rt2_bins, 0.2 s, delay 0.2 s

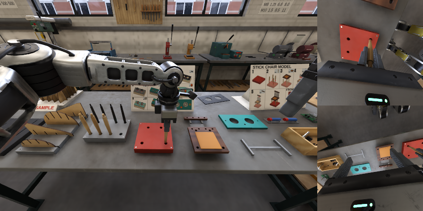R 291 -313 1160, 0 0 -100, 0 100 0, 110. L 423 -31 976, 1 0 -100, -100 0 -1, 15. Base. Head 0 35. Camera 128 0 1284, 82 0 -57, 0 -100 0

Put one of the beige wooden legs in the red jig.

0 128 128 128 128 128 128 0 127 129 126 128 128 128 254 128 128 128 128 128
